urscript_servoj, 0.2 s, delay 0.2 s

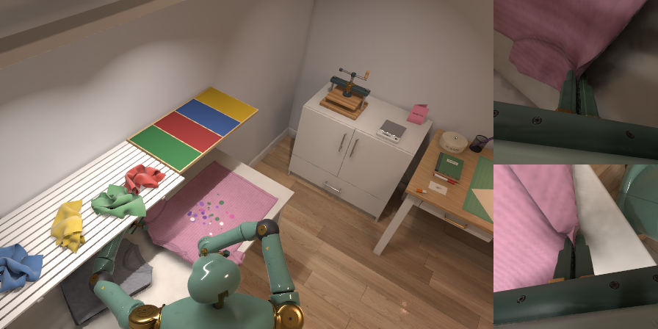R joints 129 -5 -127 98 129 -60 171, 445 37 803, 0 0 -100, -93 -37 0, 3. L joints 73 46 -49 66 93 -71 -101, 718 365 812, 53 -27 -81, -60 55 -58, 2. Torso joints 199. Base. Camera -354 31 2302, 70 -11 -70, -7 -99 8
servoj([2.2440, -0.0829, -2.2165, 1.7151, 2.2577, -1.0415, 2.9870]) # right
rq_move(249) # right
servoj([1.2675, 0.7971, -0.8534, 1.1517, 1.6307, -1.2394, -1.7704]) # left
rq_move(249) # left
set_torso([0.199])
set_base([0.000, 0.000, 0.0000])

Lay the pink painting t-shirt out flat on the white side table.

servoj([2.2374, -0.0885, -2.2195, 1.7171, 2.2459, -1.0326, 2.9871]) # right
rq_move(248) # right
servoj([1.2584, 0.8012, -0.8512, 1.1541, 1.6290, -1.2310, -1.7770]) # left
rq_move(255) # left
set_base([0.000, 0.000, 0.0001])
